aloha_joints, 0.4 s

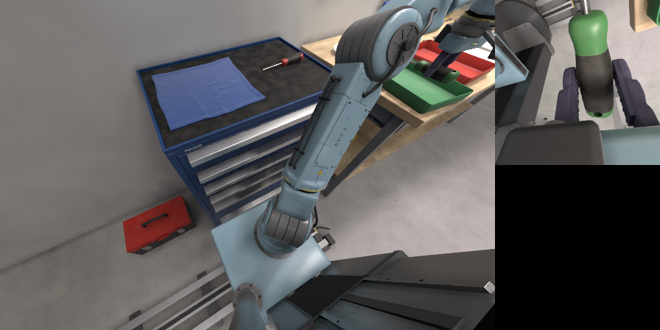R joints 49 33 -56 59 -16 123 -131, 178 -518 1067, -1 0 -100, -12 -99 0, 33. Torso joints 334. Base. Camera 2 152 1308, 48 -25 -84, -47 -88 0
[0.863, 0.579, -0.971, 1.036, -0.278, 2.149, -2.289, 0.45, 0.334, 0.000, 0.000, 0.000]

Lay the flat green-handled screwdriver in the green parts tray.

[0.861, 0.576, -0.972, 1.040, -0.277, 2.146, -2.288, 0.00, 0.334, 0.001, -0.092, -0.002]
